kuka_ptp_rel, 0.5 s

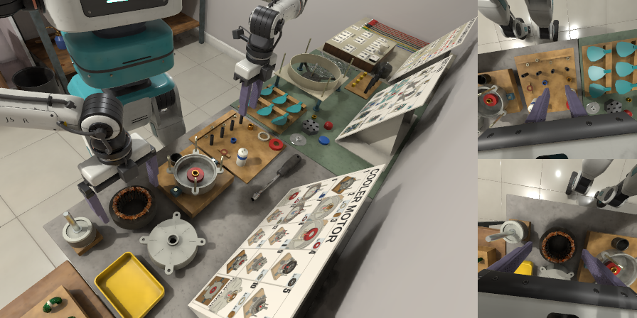R joints 89 43 -102 107 86 -78 53, 436 -185 67, 0 0 -100, -20 98 0, 128. L joints 73 58 -74 125 84 -96 77, 368 233 120, 0 0 -100, -20 98 0, 40. Torso joints 379. Base. Camera 815 -254 654, -43 48 -76, 62 77 13

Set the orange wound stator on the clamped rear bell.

R: PTP_REL {A1 -3.09, A2 -0.92, A3 -1.11, A4 -1.12, A5 -2.95, A6 2.48, A7 0.54}
